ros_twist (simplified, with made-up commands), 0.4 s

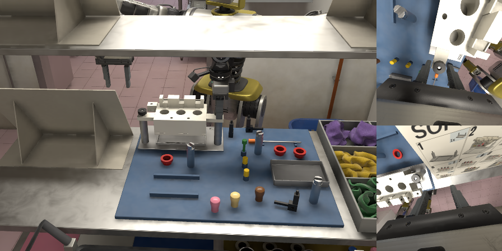R 491 -201 1111, 0 0 -100, 34 -94 0, 54. L 403 115 1028, 0 0 -100, -92 -38 0, 40. Base. Camera 1380 448 1637, -77 -35 -54, -40 91 -2

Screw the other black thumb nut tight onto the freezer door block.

right_twist: {linear: {x: 0.000, y: 0.000, z: 0.000}, angular: {x: 0.00, y: 0.00, z: 0.00}}
right_gripper: {position: 0.054}
left_twist: {linear: {x: -0.001, y: 0.000, z: 0.001}, angular: {x: 0.00, y: 0.00, z: 1.81}}
left_gripper: {position: 0.040}
cmd_vel: {linear: {x: 0.000, y: 0.000}, angular: {z: 0.000}}
